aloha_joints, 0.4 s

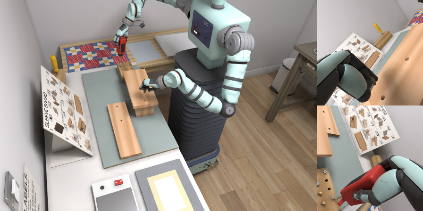R joints 44 81 -45 128 75 -71 61, 434 -263 1092, 7 -9 -99, 93 37 3, 34, tips 19 13 104, 15 61 105, 2 59 105. L joints 15 29 -20 124 56 -75 31, 435 111 1030, 23 -26 -94, -80 51 -33, 0, tips 18 -37 68, 14 -40 104, 5 -37 62. Torso joints 369. Base. Camera 800 982 1867, -33 -63 -70, -91 41 5
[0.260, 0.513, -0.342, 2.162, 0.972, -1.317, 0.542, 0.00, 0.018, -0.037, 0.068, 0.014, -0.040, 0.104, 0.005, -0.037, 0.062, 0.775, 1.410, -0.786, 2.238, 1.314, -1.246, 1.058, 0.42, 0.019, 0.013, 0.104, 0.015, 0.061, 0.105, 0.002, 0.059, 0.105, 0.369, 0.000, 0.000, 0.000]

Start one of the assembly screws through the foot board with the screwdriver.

[0.260, 0.513, -0.342, 2.161, 0.972, -1.316, 0.542, 0.00, 0.018, -0.037, 0.068, 0.015, -0.039, 0.104, 0.005, -0.037, 0.062, 0.775, 1.411, -0.786, 2.237, 1.316, -1.246, 1.057, 0.24, 0.019, 0.063, 0.079, 0.017, 0.028, 0.090, 0.004, 0.040, 0.097, 0.369, 0.000, 0.000, 0.000]
